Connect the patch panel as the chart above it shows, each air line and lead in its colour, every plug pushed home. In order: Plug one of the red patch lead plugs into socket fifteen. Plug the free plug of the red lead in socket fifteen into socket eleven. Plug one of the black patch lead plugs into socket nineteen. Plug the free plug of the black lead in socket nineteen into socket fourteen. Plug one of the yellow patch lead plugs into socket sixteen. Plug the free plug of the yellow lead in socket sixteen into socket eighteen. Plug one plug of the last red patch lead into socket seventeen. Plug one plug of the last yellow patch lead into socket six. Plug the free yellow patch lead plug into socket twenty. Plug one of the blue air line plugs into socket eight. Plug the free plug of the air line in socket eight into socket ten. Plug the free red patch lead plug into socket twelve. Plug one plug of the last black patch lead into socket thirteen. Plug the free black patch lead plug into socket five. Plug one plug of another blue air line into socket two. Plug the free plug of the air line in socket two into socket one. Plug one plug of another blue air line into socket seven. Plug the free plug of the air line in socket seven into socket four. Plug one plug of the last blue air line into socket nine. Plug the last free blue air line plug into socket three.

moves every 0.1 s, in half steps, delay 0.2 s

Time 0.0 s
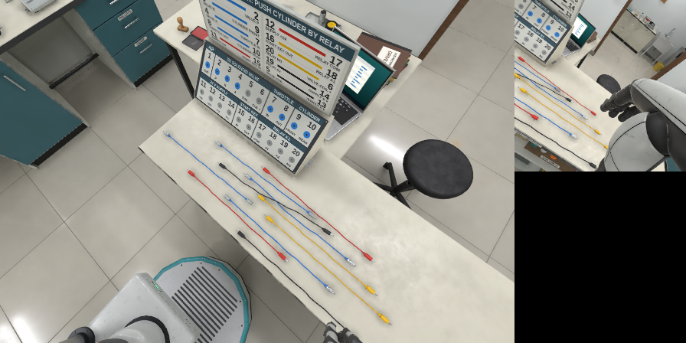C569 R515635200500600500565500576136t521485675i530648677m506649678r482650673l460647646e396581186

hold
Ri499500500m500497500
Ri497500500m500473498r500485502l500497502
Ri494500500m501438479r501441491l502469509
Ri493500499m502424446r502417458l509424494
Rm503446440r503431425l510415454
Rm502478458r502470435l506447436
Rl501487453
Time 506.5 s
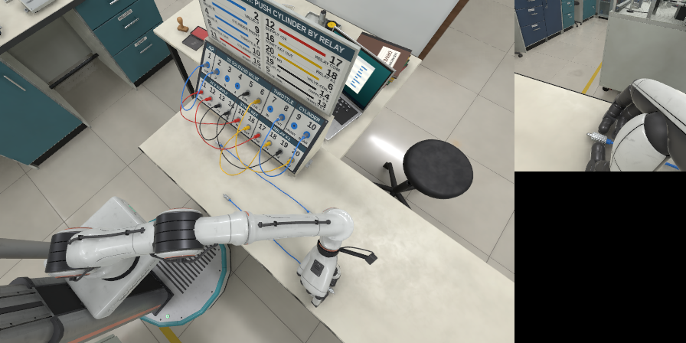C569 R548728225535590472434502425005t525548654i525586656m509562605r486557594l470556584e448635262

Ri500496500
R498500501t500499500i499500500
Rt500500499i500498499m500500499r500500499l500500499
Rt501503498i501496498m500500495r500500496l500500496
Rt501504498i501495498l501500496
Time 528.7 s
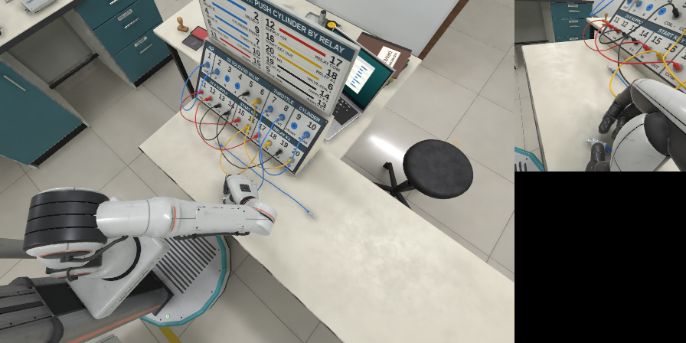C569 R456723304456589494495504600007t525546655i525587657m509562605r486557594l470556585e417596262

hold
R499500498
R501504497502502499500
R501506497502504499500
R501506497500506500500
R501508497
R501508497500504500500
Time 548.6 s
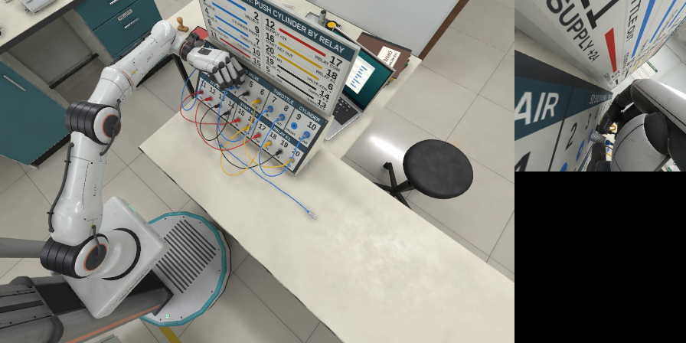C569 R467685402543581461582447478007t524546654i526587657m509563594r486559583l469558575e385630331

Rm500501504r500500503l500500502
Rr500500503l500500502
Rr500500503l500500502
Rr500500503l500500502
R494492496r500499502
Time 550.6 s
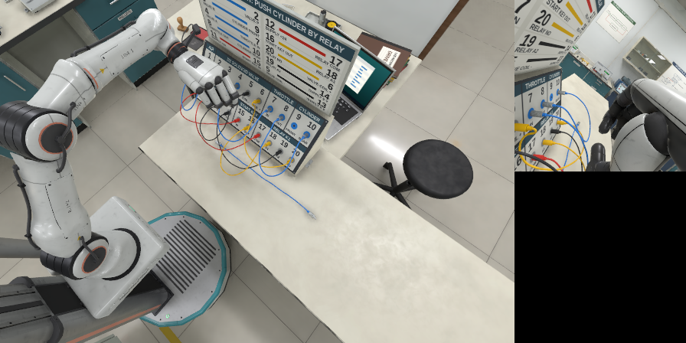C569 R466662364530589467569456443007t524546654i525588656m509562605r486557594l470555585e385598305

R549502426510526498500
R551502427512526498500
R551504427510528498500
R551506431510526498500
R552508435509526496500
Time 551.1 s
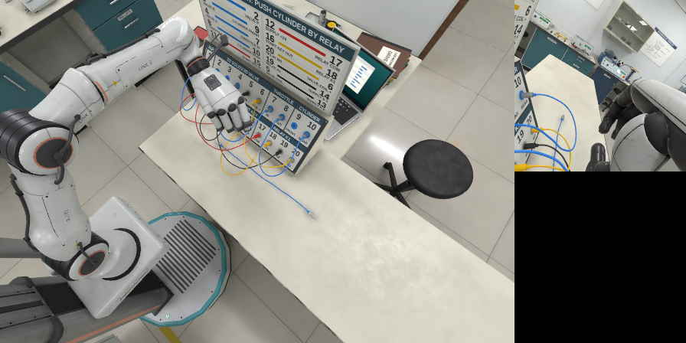C569 R479663344524593471551463423007t524546654i525588656m509562605r486557594l470555585e391595298

R550508436509526496500
R551510438511526496500
R552512439511526496500
R549514443509526495500
R549516443508526493500
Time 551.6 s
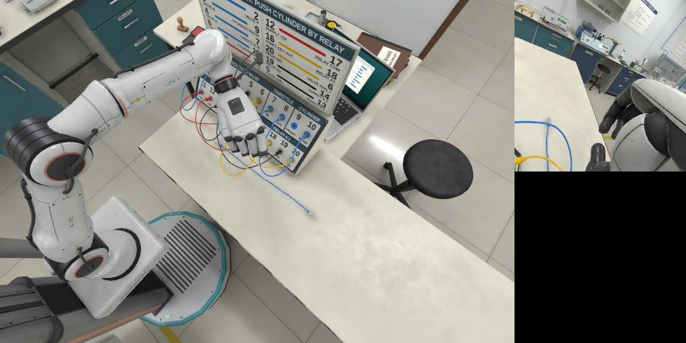C569 R494666325519595476526472408007t524546654i525588656m509562605r486557594l470555585e402596293

R546518446510526494500
R546520448510526492500
R545522450508524493500
R546524452507524491500
R545526455509524490500
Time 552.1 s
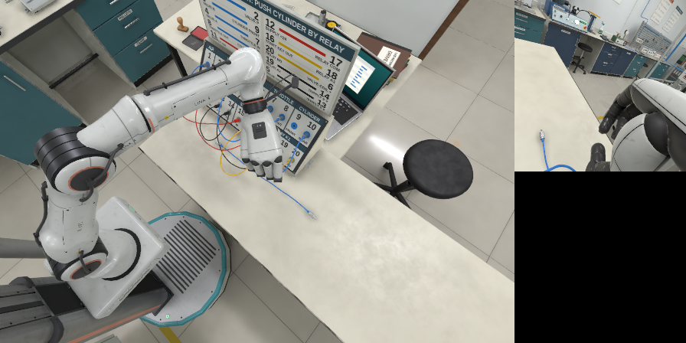C569 R507672310519596480500480402007t524546654i525588656m509562605r486557594l470555585e412601290

R544530459509526490500
R543530462507526491500
R542532465506524489500
R540534465506524487500
R537536469506524487500
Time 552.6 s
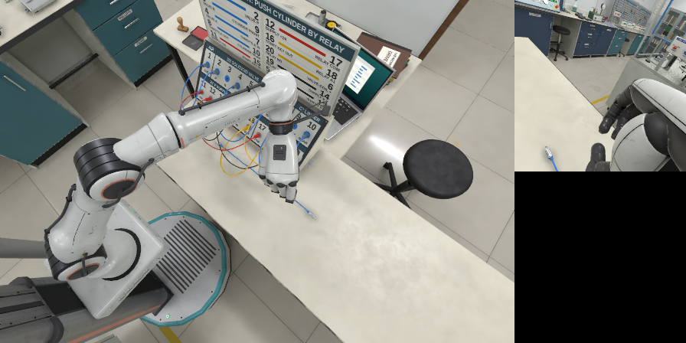C569 R520680299523596482474488404007t524546654i525588656m509562605r486557594l470555585e423610289

R537540469506526489500
R537542469506524489500
R535548469506524487500
R531556475505524485500
R526564484504520483500
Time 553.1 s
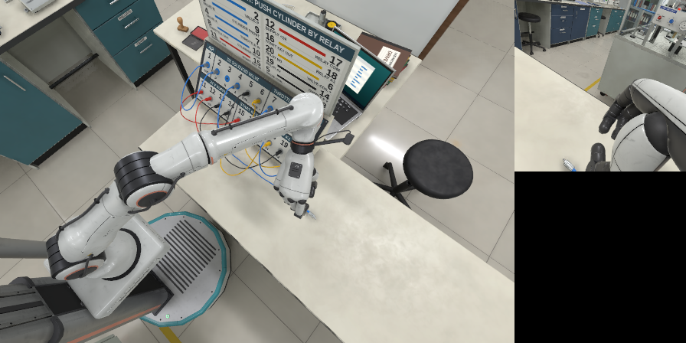C569 R531692290528594481451497413007t524546654i525588656m509562605r486557594l470555585e434623287

R519574493501516485500
R510580498499514487500
R503584501501508491500
R500576500500504494500
R498556501
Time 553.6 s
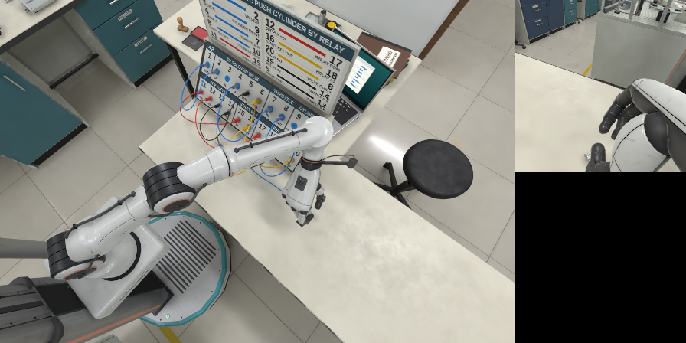C569 R537712287536590476436504423007t524546654i525588656m509562605r486557594l470555585e441635288

R496532501
R496510501
R498500501
hold
hold
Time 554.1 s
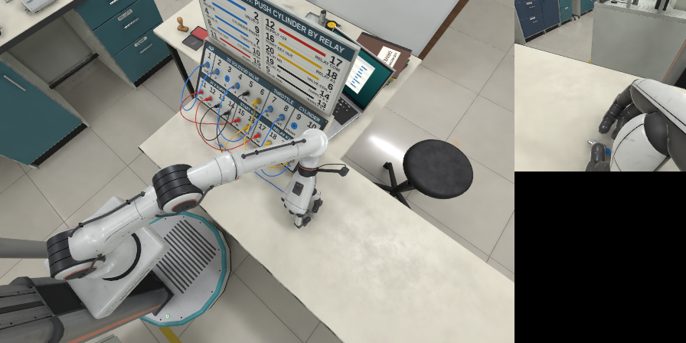C569 R537723287537589475435505424007t524546654i525588656m509562605r486557594l470555585e442639289

hold
hold
R496496501
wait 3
R498500501500502500500
R498502501500504500500
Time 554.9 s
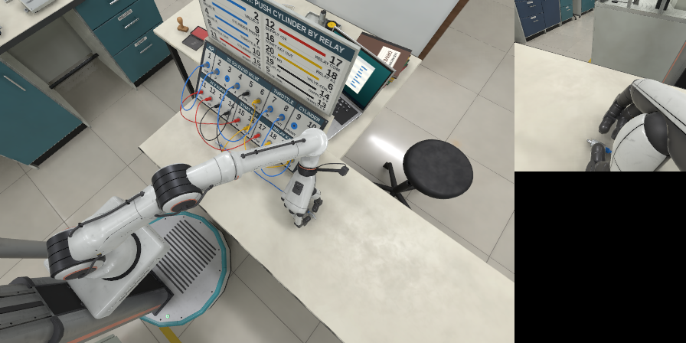C569 R537723287537589475436506424007t524546654i525588656m509562605r486557594l470555585e441638289

R499504503500504500500
R497506503500506500500
R497506503498506501500
R499506503498506501500
R499508503500506500500
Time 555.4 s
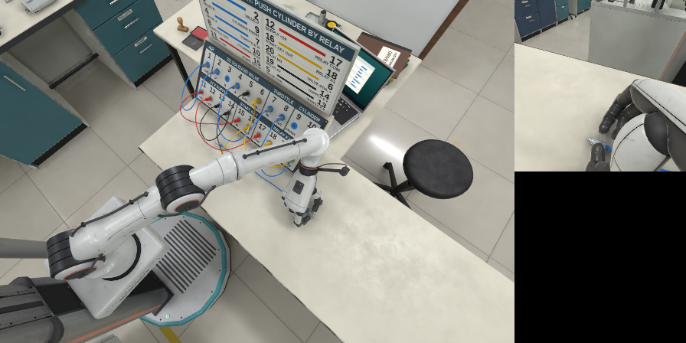C569 R537724288536590473432505427007t524546654i525588656m509562605r486557594l470555585e443644290

R498508501500504500500
R497506499
R497506499
hold
R498502501
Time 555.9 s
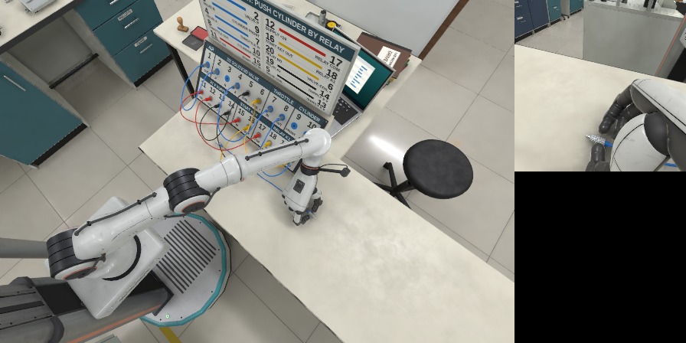C569 R537727288534590472430504429007t524546654i525588656m509562605r486557594l470555585e444649290

hold
hold
hold
hold
R497500499
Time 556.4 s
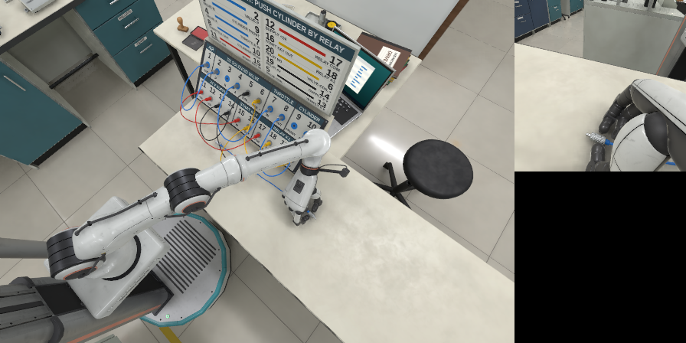C569 R537727288534590472430504429007t524546654i525588656m509562605r486557594l470555585e444649290

hold
R497500499
R497502499
Ri500499501
R497500499
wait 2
Rt500502500i500497500
Rt500505500i500495500
hold
Rt500504500i501495500
Rt500503500i501495500
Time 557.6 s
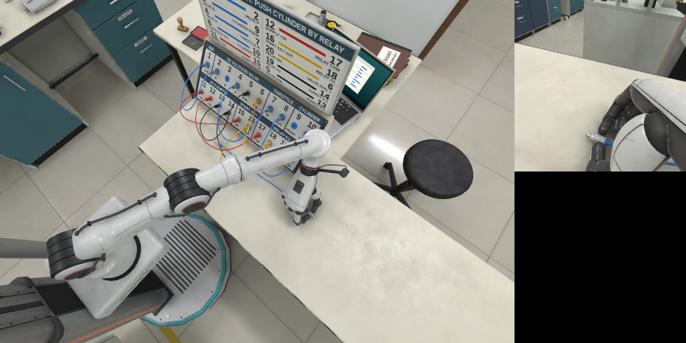C569 R537728288534590472430504429001t524550655i525583656m509562605r486557594l470555585e444649290

Rt500499500i500499500
Rt500501498i500499498m500500498r500500498l500500498
Rt501504497i501497497m500499495r500500496l501500496
Rt501504498r500500496
Rt500502500i500498500m500500495r500500496l501501496
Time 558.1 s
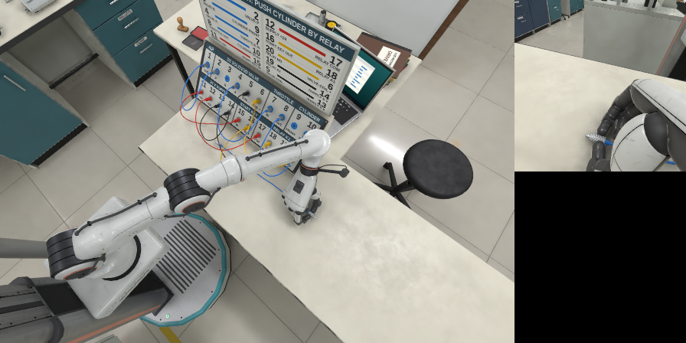C569 R537728288534590472430504429000t524550654i526581655m509562603r486557592l470555583e444649290

Rt500501500i499499500m500500495r500500496l500501496
Rr500500496
R497502499t500502500i500498500m500501497r500501497l500501498
Rr499502498
R497500499
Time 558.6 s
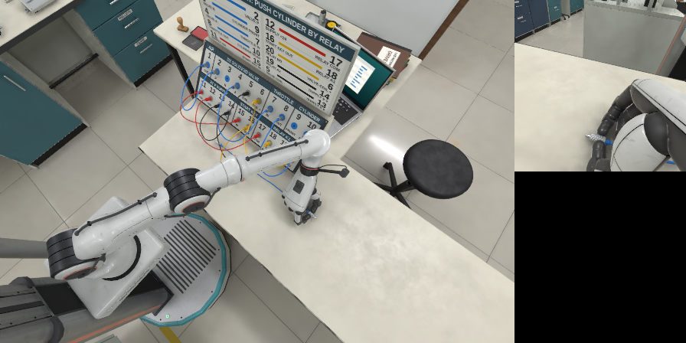C569 R537728288534590472430504429000t524550654i526581656m509561596r486557586l470556577e444649290

Rt500503498i500498499m500501498r499502498l500501499
Rt501504498i501497499m500501497r500502498l500501498
Rm500501496r500501497l500501497
Rt501505498i501496498r500501497
R497498499t501507497i501494497
R499494498t501511495i501490495
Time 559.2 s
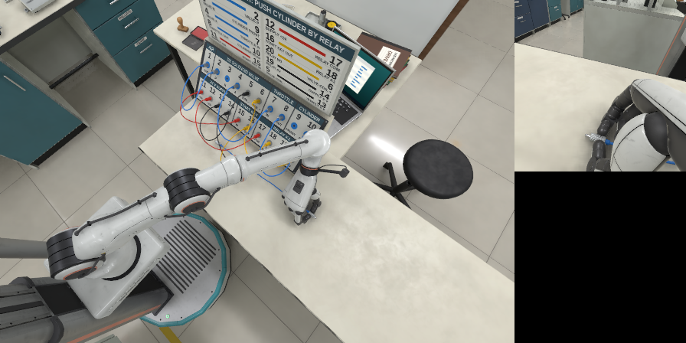C569 R537728288534590472430504429000t525551654i526580656m509564592r486560582l469559574e444649290

R500490500t501511495m500500499
R500486500t501507497i501494497m500500498r500501498l500501499
R497480499t501505498i501496498
R497478499
R497480499
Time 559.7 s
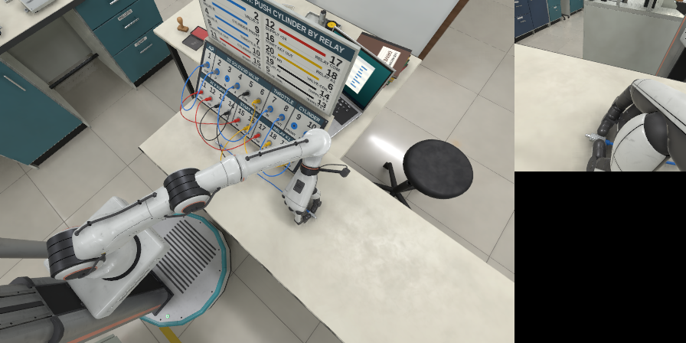C569 R537726288534590472430504429000t525552654i526580656m509564589r486561580l469559573e444648290

R497488499t501506498i501495498
hold
hold
hold
hold
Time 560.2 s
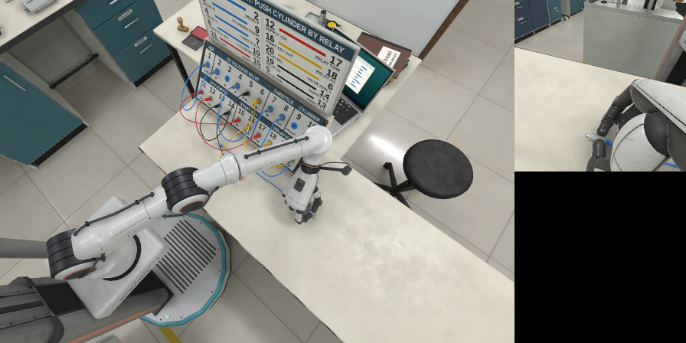C569 R537723288534590472430504429000t525552654i526580656m509564589r486561579l469560572e444647290

R494496485
R490494469498498501500
R488490453499496503500t501507497i501493497
R486488446501494502500t501508497i501492497
R485486439499494503500t501510496i501490496
R484486437499494503500t502511495i502489495
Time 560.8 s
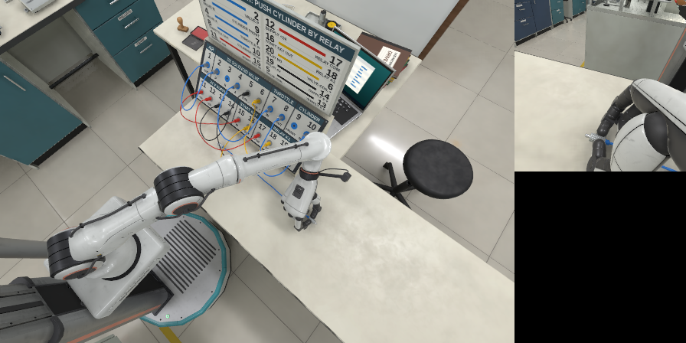C569 R536722281534590472432503427000t525552654i526580656m509564589r486561579l469560572e442639287

R487488439500494504500t502513494i503488494
R487486439500494504500t502514493i503487493
R487486439497494503500i502487492
R489486438497494503500t501515493i501485492
R492486439498494505500t502515493
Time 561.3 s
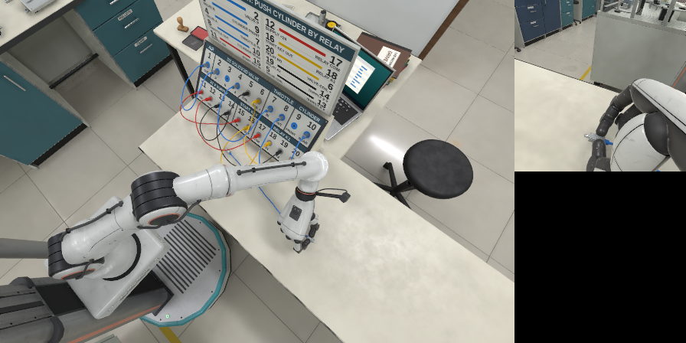C569 R532719262534590474437501422000t525552655i527579657m509564589r486561579l469560572e438622277

R491484437500494504500
R492486439499494503500
R495484436497494503500
R496484439497494503500
R498484439497494503500
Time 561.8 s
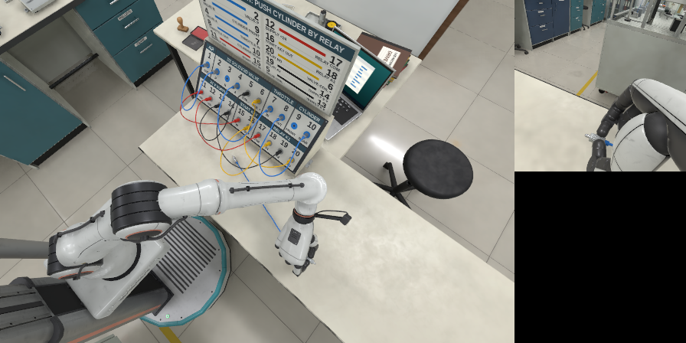C569 R530716247532591475442499419000t525552655i526579657m509564589r486561579l469560572e435615271

R498482439498494505500
R499478441498492505500
R497472443498490505500
R499468447496488506500
R502460450497488508500
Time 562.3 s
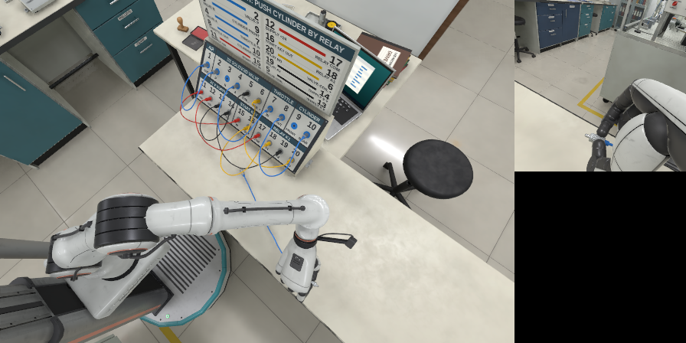C569 R530710228530593477450494414000t525552655i526579657m509564589r486561579l469560572e432609262

R504454455497486508500
R505448462497484508500
R504444466495484510500
R507440474495484510500
R508442477497484510500
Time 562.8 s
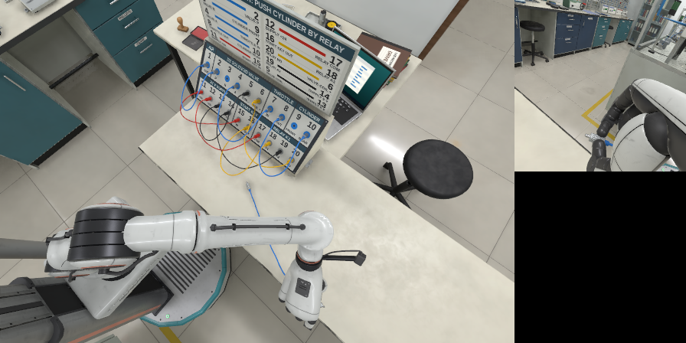C569 R531698216525594478464488408000t525552655i526579657m509564589r486561579l469560572e427604257

R504454481498488507500
R500470489498492505500
R500484496t502514494i503488493
Rt501509496i502492496m500501499l501500499
Rt501507497i501493497
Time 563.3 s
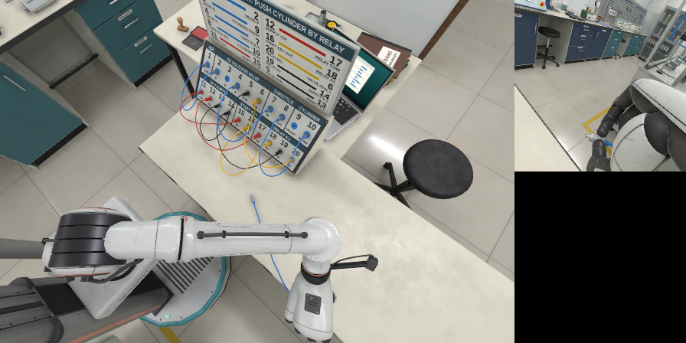C569 R532688212520596479474485405000t525552655i526579657m509564589r486561579l469560572e425601255

hold
Ri501493496m500500501
Rl500500501
R496490501500498500500
R499474503499494503500
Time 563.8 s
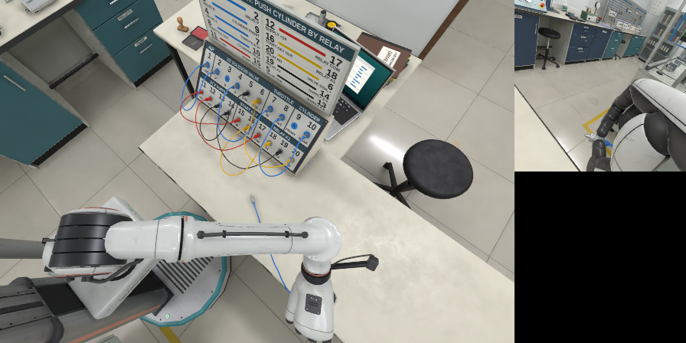C569 R533688212521596479474484405000t525552655i526579657m509564589r486561579l469560572e425601255

R501456508497490503500
R505440513494486507500
R508436521493484509500
R511440534493482509500t501509496i501492496
R514452548492482507500t501510495i502490495
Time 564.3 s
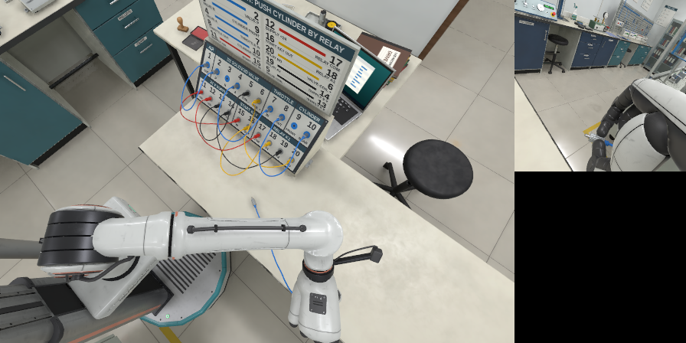C569 R534676215518596477485480403000t525552655i526579657m509564589r486561579l468560572e422599256

R516462558491480505500l501500500
R518474564491480505500
R519480566491482505500
R515484567491482505500t501508496i501493496
R511486568491482504500t501509496i501491495
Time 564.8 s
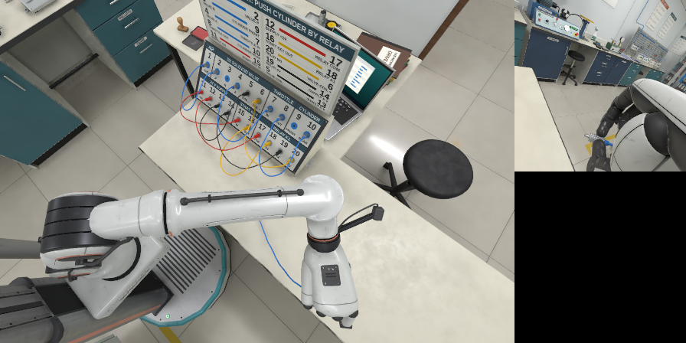C569 R539667231516595473504472404000t525552655i526579657m509564589r486561579l469560572e422599262

R506486571493482503500t501507497i501493496m500500499
R501490570493482503500
R499490571490482502500
R495492571490482502500
R491494570493482503500m500500501
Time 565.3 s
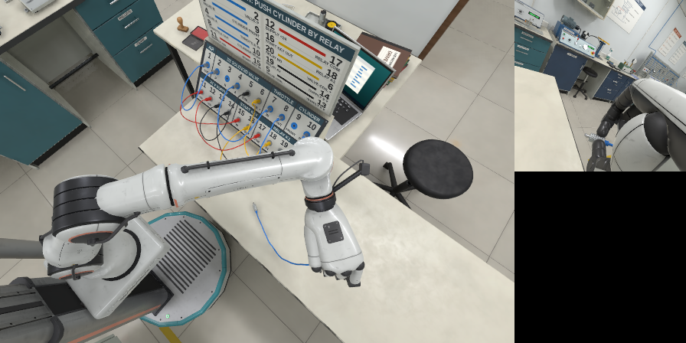C569 R542664250517593467522464409000t525552655i526579657m509564588r486561579l469560572e421600270

R486494570493484503500
R485494568490484502500
R485498568492484501500
R483498568492482501500
R480498570490482502500
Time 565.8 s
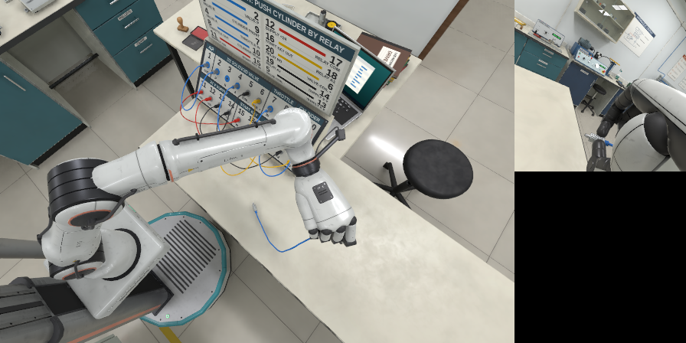C569 R540663267520590462535457417000t525552655i526579657m509564589r486561579l469560572e418599275

R479498568491484504500
R479500568493484503500
R478500566492484501500t501509496i501492496
R476500567492482501500t501507496i501493496
R476498567492482501500
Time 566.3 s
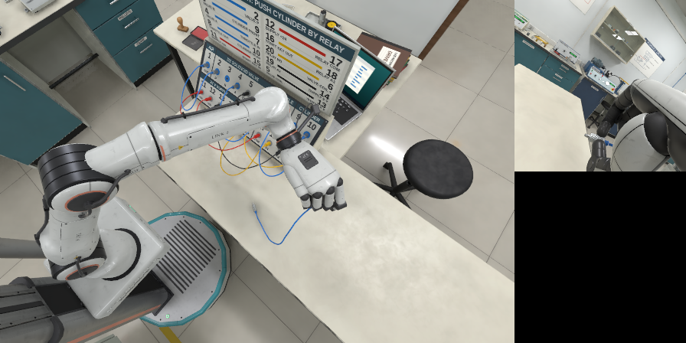C569 R535663288526586457550450429000t525552655i526579657m509564589r486561579l469560572e413598283

R474498566489482500500t501507497
R473496568489480500500
R472498566491480499500
R471500563491480499500t501508496
R467502560489478500500
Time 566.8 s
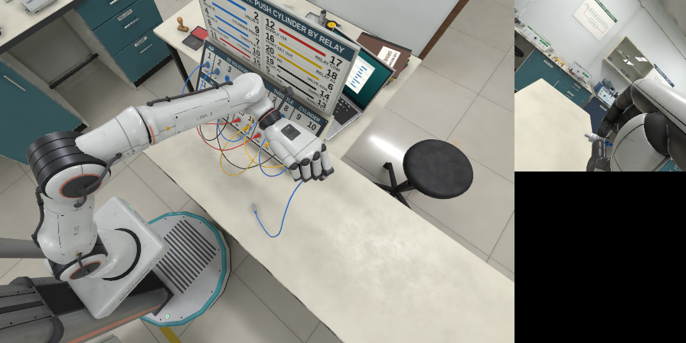C569 R529662307534582454561443445000t525552655i526579657m509564589r486561579l469560572e407597288

R465500560489478500500
R464500561491478499500t501507497
R463504559491476499500
R463506559491476499500t501508497
R465510559491476499500
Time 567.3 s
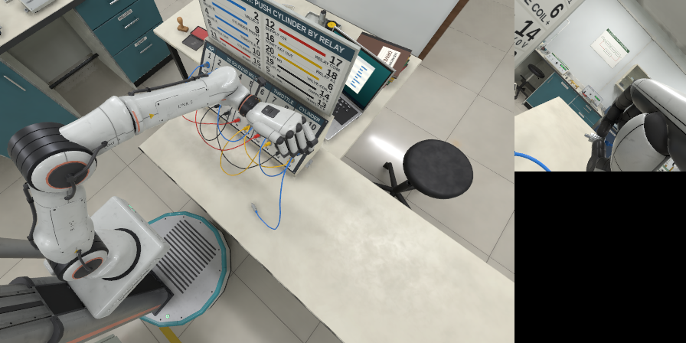C569 R520663325545577453571438466000t525552655i526579657m509564589r486561579l469560572e400595291

R470516561491476499500
R477526558491480499500t501509496i502492496
R487536554493484498500t501510495i502490495
R496544546496486500500t501512495i502489494
R504552544496488501500
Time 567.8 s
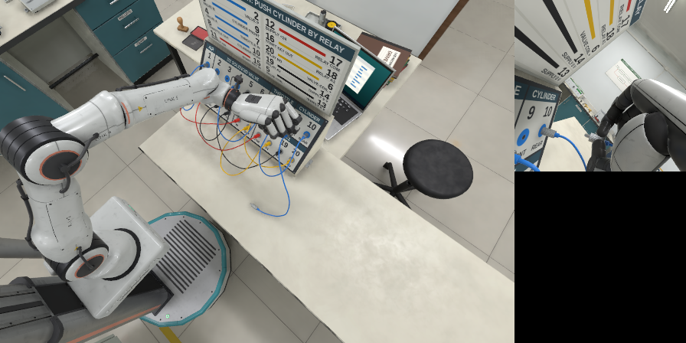C569 R514668340554572456575435485000t525552655i526579657m509564589r486561579l469560572e397595294

R509548535496490501500
R507536525t501510495i502490494
R503520514500496500500t501512494i502488494
Rt501509496i502491496m500500499
Rt500507497i501493497
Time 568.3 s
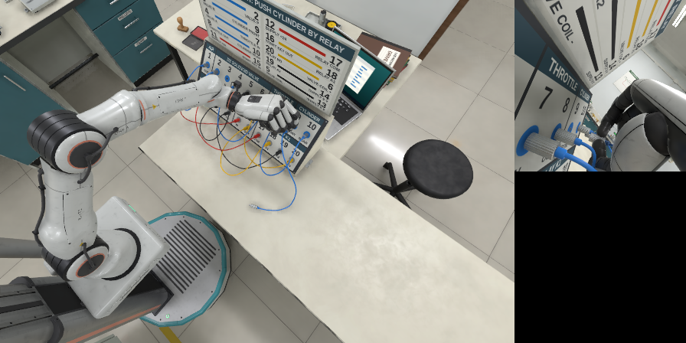C569 R516680350557571458576435494000t525552655i526579657m509564589r486561579l469560572e401602302

R501498497
Rt500508496
hold
hold
R499498496
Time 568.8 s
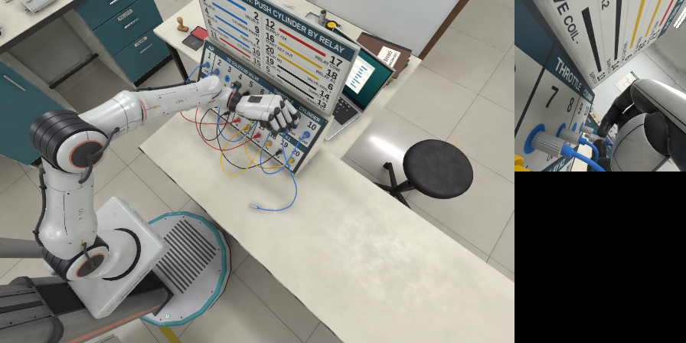C569 R516680351557571458576435494000t524552655i526579657m509564588r486561579l469560572e401602302

hold
hold
R502500499
R503502503
R506504504499500498500
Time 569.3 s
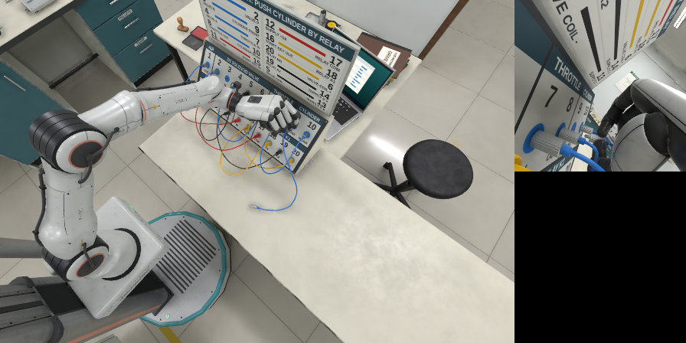C569 R516680350557571459576435494000t524552655i526579657m509564588r486561579l469560572e400602302

R507504506
R507504508i502492496m500500501
R505504509
R504502505t502509496i502491495
R503502503t502510495i502489494
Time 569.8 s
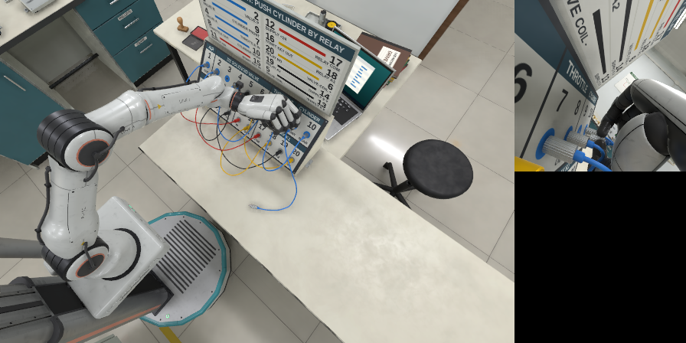C569 R518682353558570458575435494000t524553655i526579657m509564589r486561579l469560572e402605304

Rt502512494i502488493
Rt502513494i502487493
Rt502515493i502486492
Ri502485491
Rt503518491i503482490
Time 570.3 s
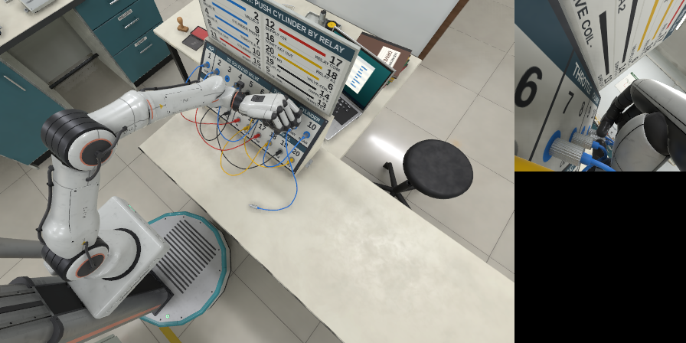C569 R518682353558570458575435494000t524553655i526579657m509564589r486561579l469560572e403605304

R500498500t504523487i505478485
R501498502t504524487i505477485
R501500502t504525486
R501500502
R501500502499502498500
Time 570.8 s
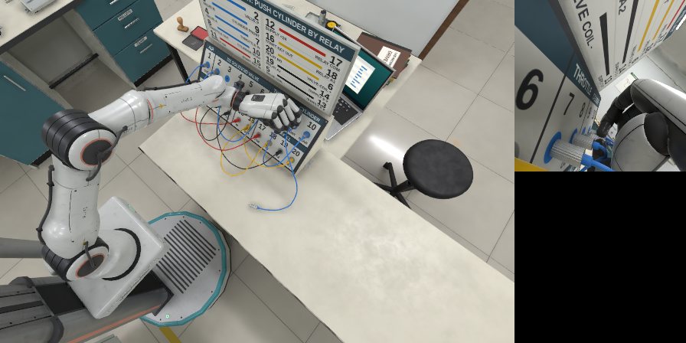C569 R519682354558570458575435494000t524553655i526579657m509564589r486561579l469560572e403605305

R501500502i505476484
R503500501
R503500501
R501502502
R501502504
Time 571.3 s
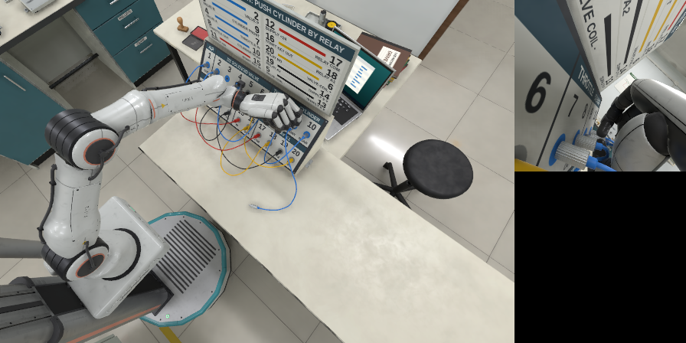C569 R519683354558570458575434494000t524553655i526579658m509564589r486561579l469560572e403606306

hold
hold
R500500500
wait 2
R501500502
R500502504
R500502504
R500502506
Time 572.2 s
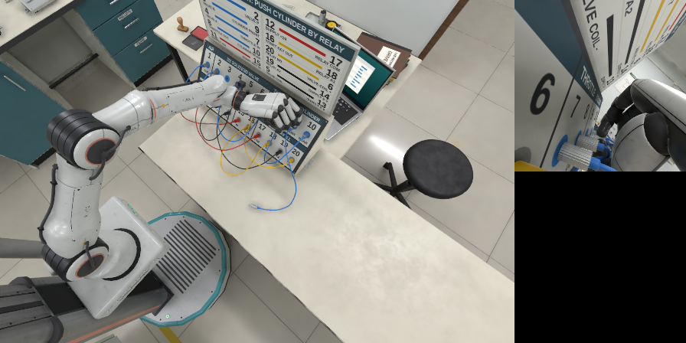C569 R519683355558570458575434494000t524553655i526579658m509564589r486561579l469560572e403607306

hold
R502502506
hold
R502504506
hold
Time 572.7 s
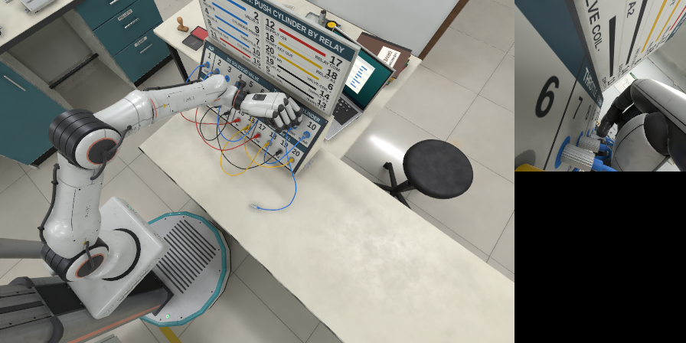C569 R520683355558570458575434494000t523553655i526579658m509564589r486561579l469560572e404607306

R502506506
R502506506
R503506507
R505508507
hold
R504508505
R502508506
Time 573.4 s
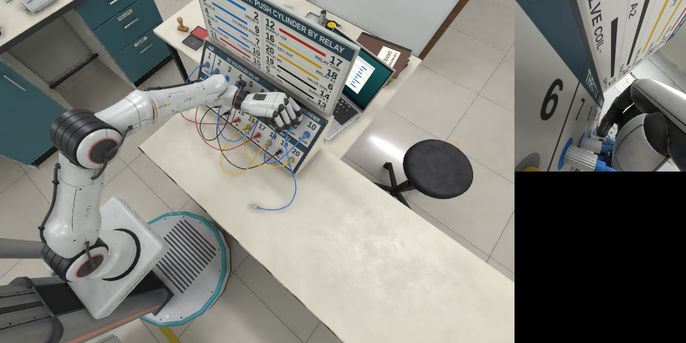C569 R520684356558570458575434494000t522554654i526579658m509564589r486561579l469560572e404608307

R502510506
R504510505
R504510505
R502510506
hold
